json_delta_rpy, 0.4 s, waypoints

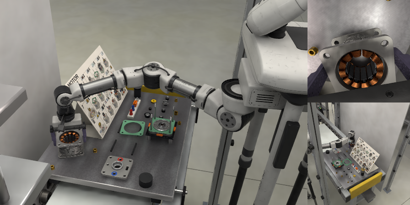R 886 -35 61, 0 0 -100, 94 33 0, 110. Base. Camera 451 971 965, 7 -83 -56, -99 -11 3

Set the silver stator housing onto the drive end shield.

{"arm": {"position": {"x": 5.1, "y": -14.2, "z": 0.5}, "rotation": {"roll": 0.0, "pitch": -0.1, "yaw": 0.0}, "grip": 0.64}, "base": {"forward": -0.2, "left": 0.0, "turn_left": 0.0}}
